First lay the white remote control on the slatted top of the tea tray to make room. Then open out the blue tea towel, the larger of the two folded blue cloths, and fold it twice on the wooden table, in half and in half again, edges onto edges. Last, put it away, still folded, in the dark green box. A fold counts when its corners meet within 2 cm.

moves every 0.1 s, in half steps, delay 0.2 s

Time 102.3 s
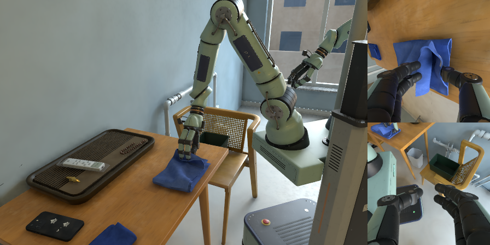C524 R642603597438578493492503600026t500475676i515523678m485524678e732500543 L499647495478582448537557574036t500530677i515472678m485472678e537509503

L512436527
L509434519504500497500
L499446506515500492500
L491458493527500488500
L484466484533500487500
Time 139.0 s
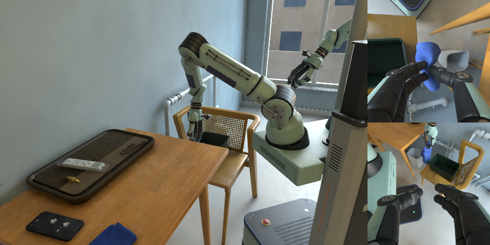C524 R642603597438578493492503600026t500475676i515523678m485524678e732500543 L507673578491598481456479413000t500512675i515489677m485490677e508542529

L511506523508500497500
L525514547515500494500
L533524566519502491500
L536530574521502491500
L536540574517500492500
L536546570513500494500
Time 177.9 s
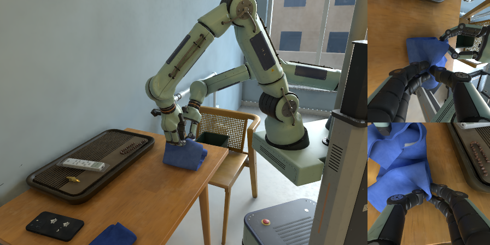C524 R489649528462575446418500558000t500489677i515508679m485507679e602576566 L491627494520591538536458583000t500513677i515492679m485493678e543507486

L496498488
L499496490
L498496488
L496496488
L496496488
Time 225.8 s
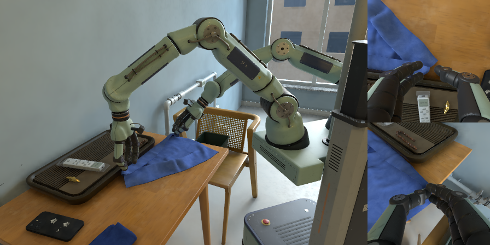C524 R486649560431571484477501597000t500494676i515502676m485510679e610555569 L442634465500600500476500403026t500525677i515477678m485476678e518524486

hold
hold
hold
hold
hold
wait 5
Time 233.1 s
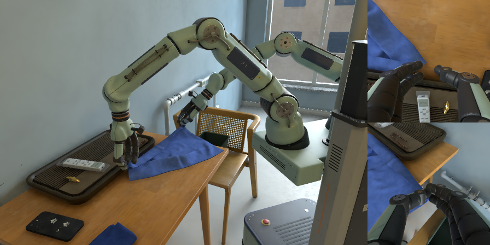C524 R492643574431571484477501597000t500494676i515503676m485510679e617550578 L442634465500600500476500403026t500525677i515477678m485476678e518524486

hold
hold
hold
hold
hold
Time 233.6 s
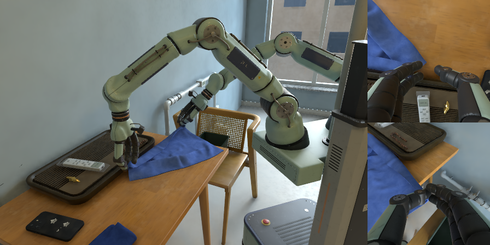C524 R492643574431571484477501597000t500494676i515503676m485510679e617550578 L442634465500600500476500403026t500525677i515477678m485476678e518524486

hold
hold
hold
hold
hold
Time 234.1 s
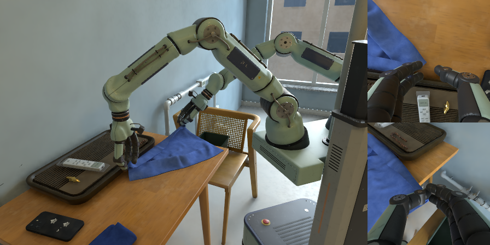C524 R492643574431571484477501597000t500494676i515503676m485510679e617550578 L442634465500600500476500403026t500525677i515477678m485476678e518524486

hold
hold
hold
hold
hold
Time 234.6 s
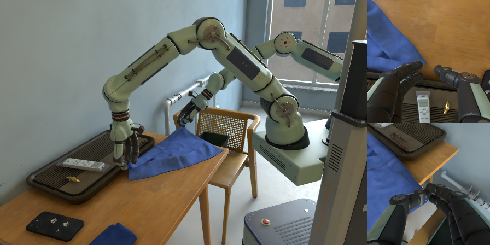C524 R492643574431571484477501597000t500494676i515503676m485510679e617550578 L442634465500600500476500403026t500525677i515477678m485476678e518524486

hold
hold
hold
hold
hold
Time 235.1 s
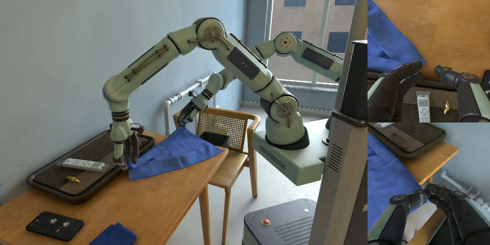C524 R492643574431571484477501597000t500494676i515503676m485510679e617550578 L442634465500600500476500403026t500525677i515477678m485476678e518524486

hold
hold
hold
hold
hold
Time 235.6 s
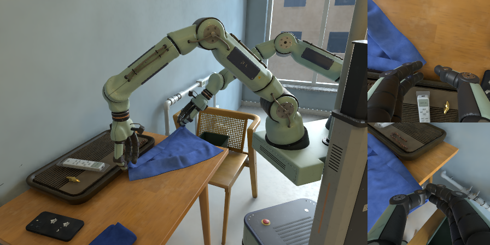C524 R492643574431571484477501597000t500494676i515503676m485510679e617550578 L442634465500600500476500403026t500525677i515477678m485476678e518524486

hold
hold
hold
hold
hold
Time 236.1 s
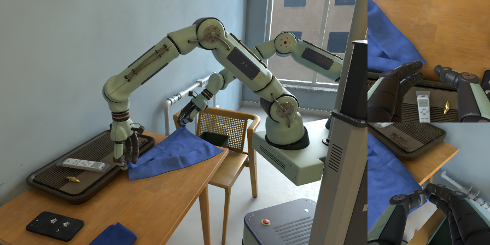C524 R492643574431571484477501597000t500494676i515503676m485510679e617550578 L442634465500600500476500403026t500525677i515477678m485476678e518524486

hold
hold
hold
hold
hold
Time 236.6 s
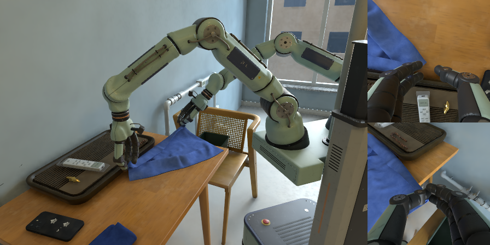C524 R492643574431571484477501597000t500494676i515503676m485510679e617550578 L442634465500600500476500403026t500525677i515477678m485476678e518524486

hold
hold
hold
hold
hold
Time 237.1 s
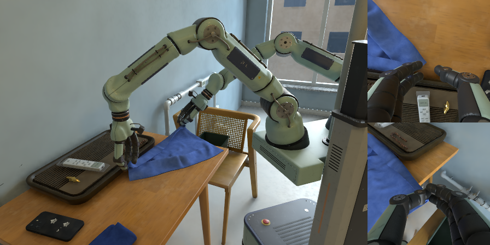C524 R492643574431571484477501597000t500494676i515503676m485510679e617550578 L442634465500600500476500403026t500525677i515477678m485476678e518524486

hold
hold
hold
hold
hold
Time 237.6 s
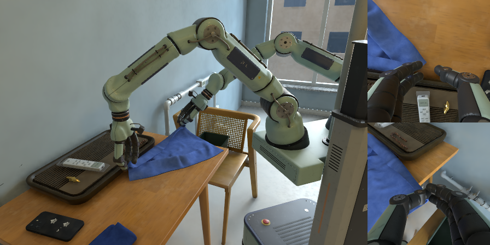C524 R492643574431571484477501597000t500494676i515503676m485510679e617550578 L442634465500600500476500403026t500525677i515477678m485476678e518524486

hold
hold
hold
hold
hold
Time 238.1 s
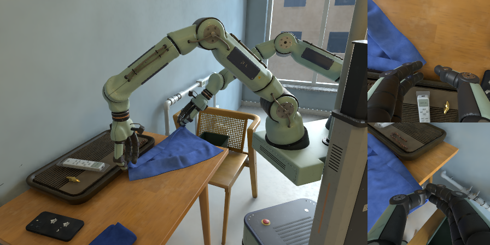C524 R492643574431571484477501597000t500494676i515503676m485510679e617550578 L442634465500600500476500403026t500525677i515477678m485476678e518524486

hold
hold
hold
hold
hold
hold
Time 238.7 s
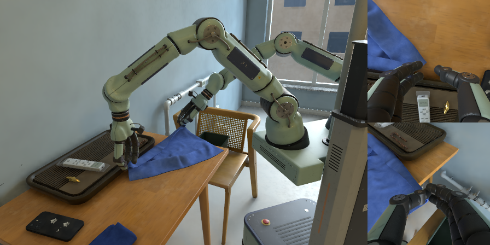C524 R492643574431571484477501597000t500494676i515503676m485510679e617550578 L442634465500600500476500403026t500525677i515477678m485476678e518524486

hold
hold
hold
hold
hold
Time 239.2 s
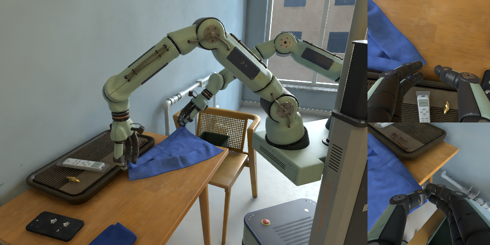C524 R492643574431571484477501597000t500494676i515503676m485510679e617550578 L442634465500600500476500403026t500525677i515477678m485476678e518524486

hold
hold
hold
hold
hold
hold
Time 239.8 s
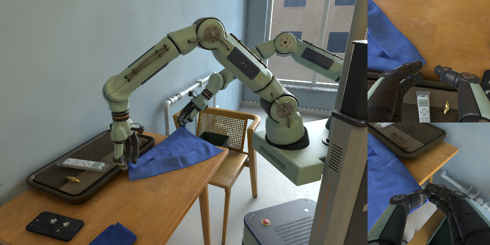C524 R492643574431571484477501597000t500494676i515503676m485510678e617550578 L442634465500600500476500403026t500525677i515477678m485476678e518524486

hold
hold
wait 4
L504508501500512500500
L511518505500526500500
L513526506500534500500
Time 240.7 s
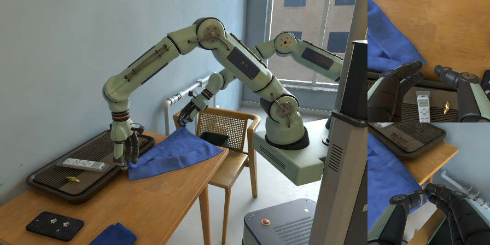C524 R492643574431571484477501597000t500494676i515503676m485510678e617550578 L442634465500600500475500403026t500525677i515477678m485476678e518524486

L513528506500536500500
L513528508500538500500
L515528508500538500500
L515528506500538500500
L513528508500536500500
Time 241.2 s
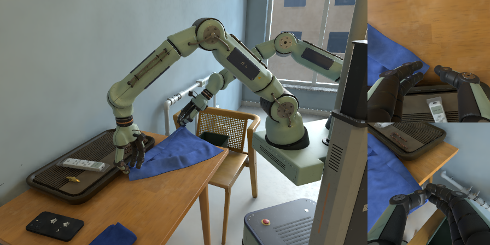C524 R492643574431571484477501597000t500495676i515503676m485510678e617550578 L445641467500600500446500416026t500525677i515477678m485476678e518525485

L510530511500532500500
L506528513500526502500
L500530516
L495528521500504500500
L494518517
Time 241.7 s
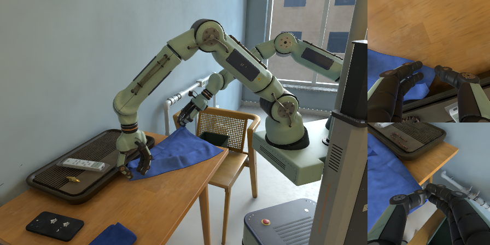C524 R492643574431571484477501597000t500495676i515503676m485509678e617550578 L447648469500600500426500433026t500525677i515477678m485476678e517526484

L497506506
hold
L500500500
hold
hold
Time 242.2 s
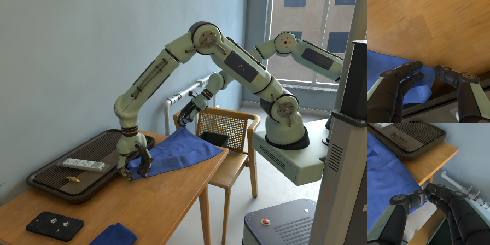C524 R492643574431571484477500597000t500495676i515503676m485509678e617550578 L447652472500600500425500434026t500525677i515477678m485476678e515528485

Lm500501500
hold
L500502500
hold
L500502500
hold
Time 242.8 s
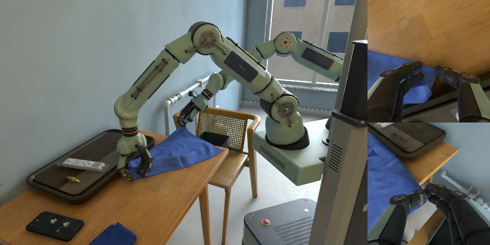C524 R492643574431571484477501597000t500495676i515503676m485509678e617550578 L447652472500600500425500434026t500525677i515477678m485477678e515528485

hold
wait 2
Lm500500499
hold
Lm500499500
Lt500499500
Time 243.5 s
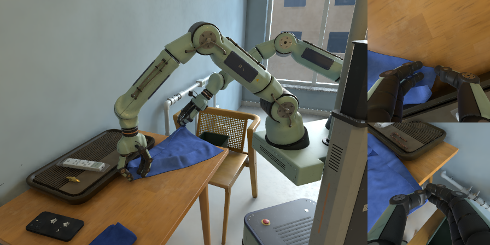C524 R492643574431571484477501597000t500495676i515503676m485509678e617550578 L447652472500600500425500434026t500525677i515477678m485477678e515528485

Lt500496500i500504500m500502501
L500502500t500494500i500505500m500504501
Li500505500
Lt500494500i500505500m500505500
Lt500495500i500505500m500505500
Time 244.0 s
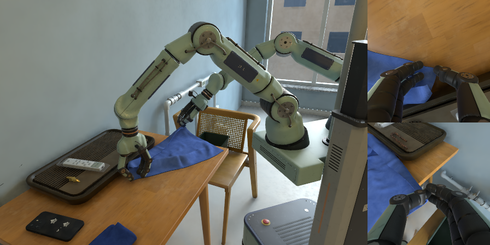C524 R492643574431571484477501597000t500495676i515503676m485509678e617550578 L447652472500600500425500434019t500520677i515480678m485479678e515528485

L500504500t500495500i500505500m500505500
Lt500494500i500505500m500505500
L500502500t500495500i500505500m500505500
Lt500494500i500505500m500505500
Lt500494500i500505500m500505500
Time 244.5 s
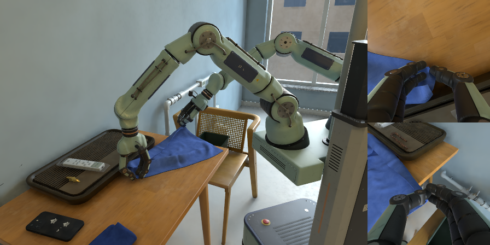C524 R492643574431571484477501597000t500495676i515503676m485509678e617550578 L447652472500600500425500434004t500512677i515487678m485485678e515528485

Lt500494500i500505500m500505500
Li500505500m500505500
Li500506500m500505500
Lt500494497i500504498m500504498
Lt500488494i500508496m500509496
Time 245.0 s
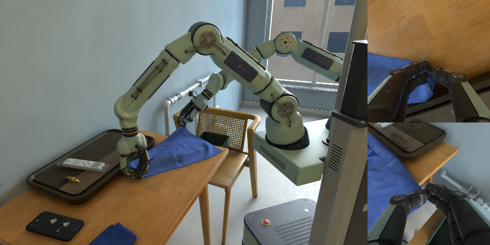C524 R492643574431571484477501597000t500495676i515503676m485509678e617550578 L447652472500600500425500434000t500507678i515493679m485489679e515528485

Lt500483491i500512494m500513494
hold
hold
hold
hold
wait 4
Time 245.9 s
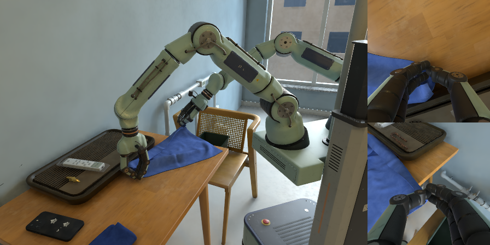C524 R492643574431571484477501597000t500495676i515503676m485509678e617550578 L447652472500600500425500434000t500505676i515495678m485490678e515528485

hold
hold
hold
hold
hold
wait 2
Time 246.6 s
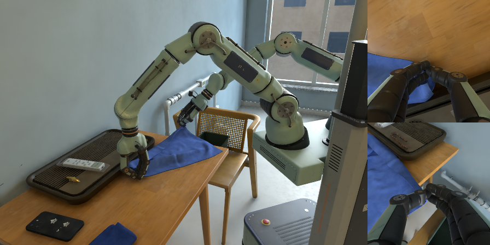C524 R492643574431571484477501597000t500495676i515503676m485509678e617550578 L447652472500600500425500434000t500505676i515495678m485490678e515528485

hold
hold
Ri500493497
hold
Rm500492497
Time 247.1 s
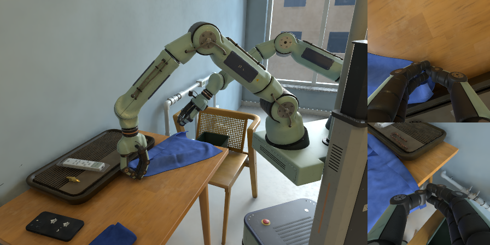C524 R492643574431571484477501597000t500496676i515503676m485504676e617550578 L447652472500600500425500434000t500505676i515495678m485490678e515528485

Rt500500499i500501501m500501501
Rt500499500
Rt500500499
Rt500503498i500499500m500498499
Rt500501499i500501501m500500499
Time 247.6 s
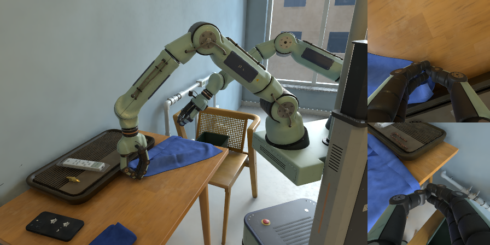C524 R492643574431571484477501597000t500494676i515504676m485505677e617550578 L447652472500600500425500434000t500505676i515495678m485490678e515528485

Rt500499500i500503501m500502500
Rm500502501
L501502496
Ri500503501 L508496485500494500500
L517490473500486500500
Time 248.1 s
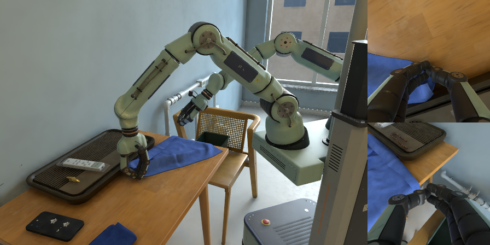C524 R492643574431571484477501597000t500493676i515504676m485506677e617550578 L447652472500600500425500434000t500505676i515495678m485490678e515528485

Rt500500499i500503501 L520486467498482500500
Rm500499500 L521484465498482500500
L523486464500478500500
L527490462500472500500
L529492462500468500500
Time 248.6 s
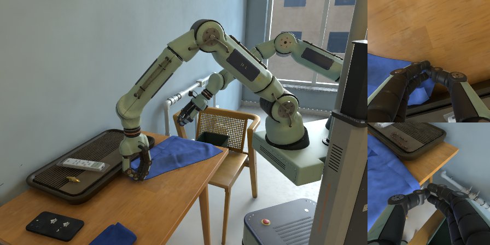C524 R492643574431571484477501597000t500493676i515506677m485506678e617550578 L450650466500600499432499426000t500504676i515495678m485490678e518525484

Rt500501500i500500501 L531494459500466500500
Ri500499500 L531492459500466500500
Ri500499500 L531494461500468500500
Rt500502500 L526494466500472500500
L520496473500478498500
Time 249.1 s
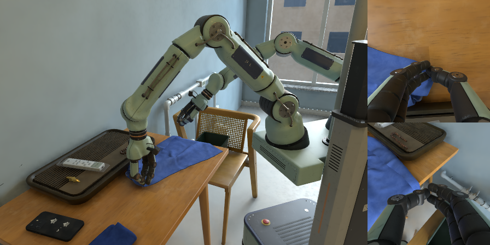C524 R492643574431571484477501597000t500492676i515506678m485506678e617550578 L458648454500600500458499409000t500504676i515495678m485491678e522522481

L510496486500488498500
Rt500501500 L503498495500496500500
hold
Rt500500499m500500499
hold
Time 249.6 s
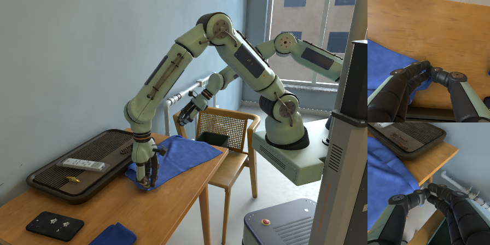C524 R492643574431571484477501597000t500493676i515507678m485506678e617550578 L462647450500600500470500405000t500504676i515495678m485491678e523521481

hold
Rt500502500i500498500m500499500 L500500500
R502498498502500500500t500502500
R507488491505492495500t500498500i500502500m500503500 L503502495
R515476480511480490500t500489501i500510500m500510501 L507504489
R522464469516468486500t500485500i500516500m500513500 L510506484
